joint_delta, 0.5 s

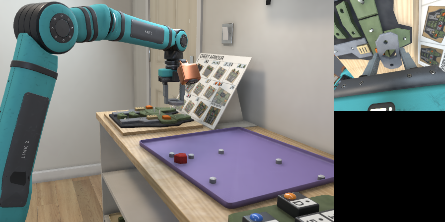R joints -47 16 82 -1 82 124, 582 548 101, 0 -1 -100, 97 22 0, 53. Base. Camera 372 -739 333, 14 97 -21, 99 -14 0

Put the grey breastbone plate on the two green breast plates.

R431528480505491566489 B500500500
